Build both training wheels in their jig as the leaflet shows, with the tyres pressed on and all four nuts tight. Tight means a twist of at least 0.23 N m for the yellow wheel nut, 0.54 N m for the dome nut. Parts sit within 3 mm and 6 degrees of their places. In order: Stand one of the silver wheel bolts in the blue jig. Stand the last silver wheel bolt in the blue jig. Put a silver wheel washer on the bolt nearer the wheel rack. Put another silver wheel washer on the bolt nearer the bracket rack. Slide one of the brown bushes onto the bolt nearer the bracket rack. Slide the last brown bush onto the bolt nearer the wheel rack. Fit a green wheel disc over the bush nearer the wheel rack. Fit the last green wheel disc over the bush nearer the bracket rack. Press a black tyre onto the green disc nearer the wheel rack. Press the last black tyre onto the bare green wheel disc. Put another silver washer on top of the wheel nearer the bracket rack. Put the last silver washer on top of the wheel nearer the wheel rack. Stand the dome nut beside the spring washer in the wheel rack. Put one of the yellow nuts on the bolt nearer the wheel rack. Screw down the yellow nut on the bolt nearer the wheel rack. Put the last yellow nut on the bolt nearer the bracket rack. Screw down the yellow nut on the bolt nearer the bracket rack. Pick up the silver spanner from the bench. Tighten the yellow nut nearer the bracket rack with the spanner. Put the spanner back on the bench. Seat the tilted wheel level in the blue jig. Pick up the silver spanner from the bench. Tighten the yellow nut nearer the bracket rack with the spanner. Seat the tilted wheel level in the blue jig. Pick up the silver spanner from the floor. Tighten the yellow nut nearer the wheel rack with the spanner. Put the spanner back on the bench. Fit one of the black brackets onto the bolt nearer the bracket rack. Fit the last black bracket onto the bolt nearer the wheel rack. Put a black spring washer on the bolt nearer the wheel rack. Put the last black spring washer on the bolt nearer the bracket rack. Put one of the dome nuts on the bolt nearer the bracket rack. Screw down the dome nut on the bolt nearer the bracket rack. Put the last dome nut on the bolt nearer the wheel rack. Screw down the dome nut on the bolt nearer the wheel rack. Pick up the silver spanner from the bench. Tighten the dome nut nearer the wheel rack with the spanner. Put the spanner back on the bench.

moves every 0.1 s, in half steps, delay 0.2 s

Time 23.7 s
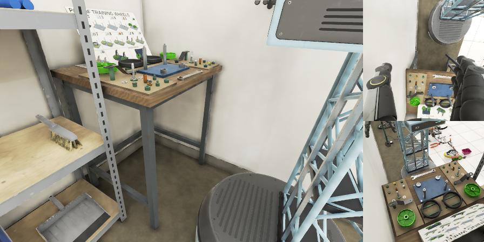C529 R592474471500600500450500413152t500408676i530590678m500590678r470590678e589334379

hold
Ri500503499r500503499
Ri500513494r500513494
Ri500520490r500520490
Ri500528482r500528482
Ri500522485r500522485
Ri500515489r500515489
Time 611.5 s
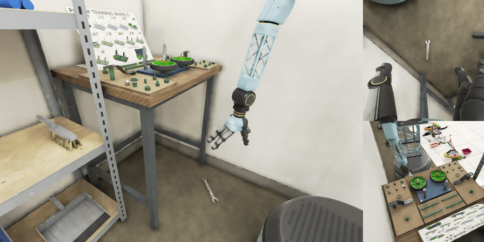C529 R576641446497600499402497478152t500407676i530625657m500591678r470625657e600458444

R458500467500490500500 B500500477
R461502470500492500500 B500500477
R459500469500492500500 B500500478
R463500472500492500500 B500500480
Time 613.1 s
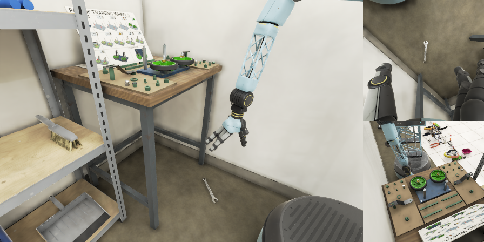C529 R572641443497600499403497475152t500407676i530625657m500591678r470625657e601459446

R496500497
hold
hold
R500500500
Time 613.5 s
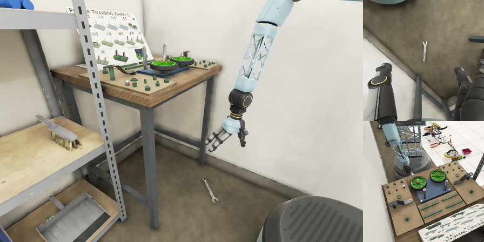C529 R571641442497600499403497474152t500407676i530625657m500591678r470625657e601459445

R500504500
R500512500e500512500
R500522500e500522500
R500530500e500530500
R500536500e500536500
R500546500e498546500
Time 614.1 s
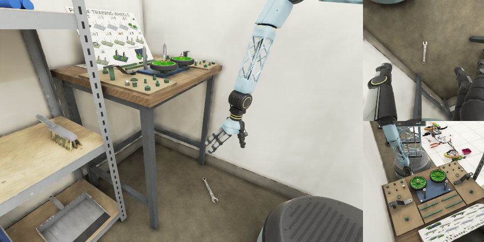C529 R571644442497600499403497474152t500407676i530625657m500591678r470625657e600463445

R500554500e498554500
R500554500e498554500
R502550500e500550500
R500548500e500548500
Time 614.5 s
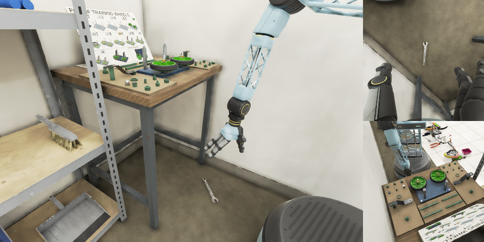C529 R571654442497600499403497474152t500407676i530625657m500591678r470625657e600474445

R500546500e500546500
R500546500e500546500
R500544500e500546500
R500544500e500544500
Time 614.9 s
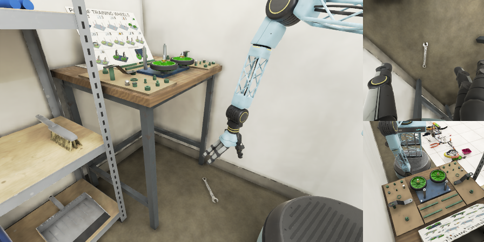C529 R571664442497600499403497474152t500407676i530625657m500591678r470625657e600483445

R500540500e500542500
R500540500e500540500
R500540500e500540500
R500542500e500542500
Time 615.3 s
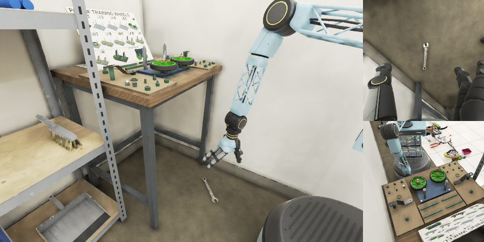C529 R571673442497600499403497474152t500407676i530625657m500591678r470625657e600492445

R500540500e500540500
R500540500e500540500
R500540500e500540500
R500542500e500542500
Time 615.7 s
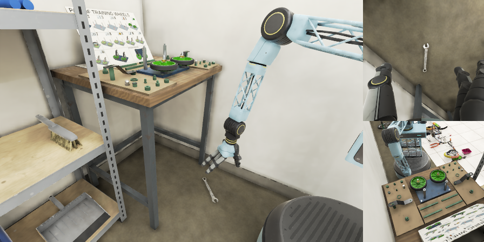C529 R571681442497600499403497474152t500407676i530625657m500591678r470625657e600500445

R500540500e500540500
R500538500e500538500
R500538500e500538500
R500538500e500538500
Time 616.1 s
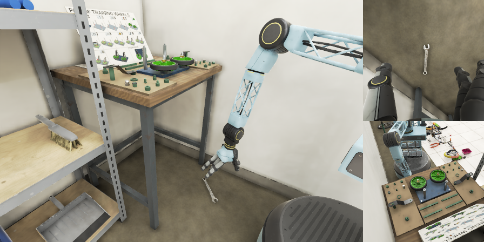C529 R571689442497600499403497474152t500407676i530625657m500591678r470625657e600509445

R500538500e500538500
R500538502e500538500
R500538500e500538500
R500536500e500538500
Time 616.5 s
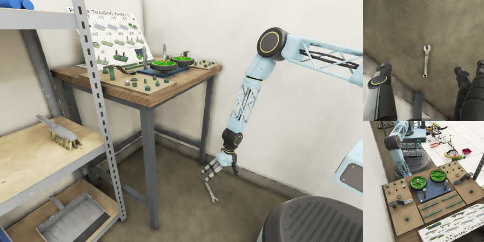C529 R571697442497600499403497474152t500407676i530625657m500591678r470625657e600517445

R500536500e500536500
R500536500e500536500
R500536500e500536500
R500536500e500536500
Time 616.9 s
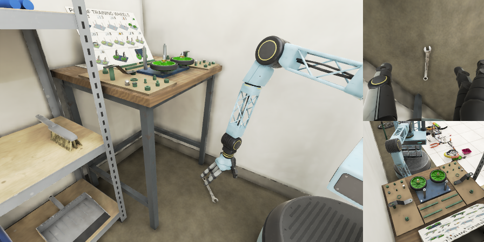C529 R571705442497600499403497474152t500407676i530625657m500591678r470625657e600524445

R500536500e500536500
R500534500e500536500
R500528500e502530500
R500522500e504522499
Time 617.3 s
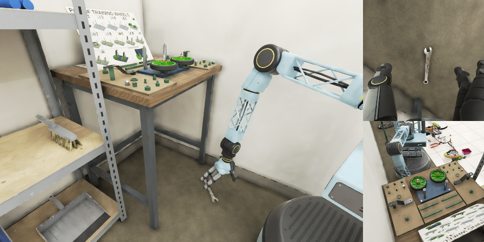C529 R571712442497600499403497474152t500407676i530625657m500591678r470625657e600531445

R500512500
hold
hold
hold
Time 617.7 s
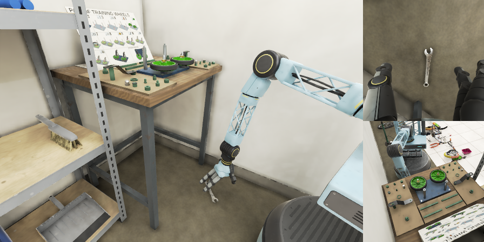C529 R571716442497600499403497474152t500407676i530625657m500591678r470625657e600534445

R500502500
hold
Rt500501500m500498500
R497508505t500505500m500495500
R494516509t500508500m500492500
